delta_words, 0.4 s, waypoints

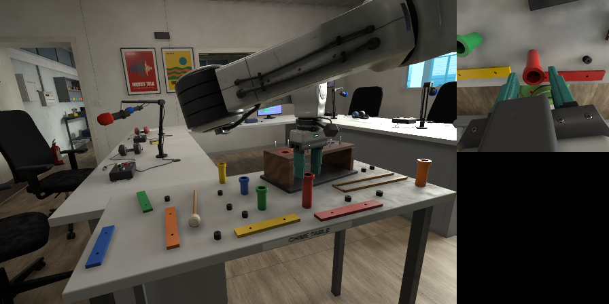R 214 226 599, 0 100 0, 90 0 43, 50. Base. Camera 340, -2 25 97, 100 6 0

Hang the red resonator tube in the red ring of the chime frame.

R down 6 close 49 B500500500
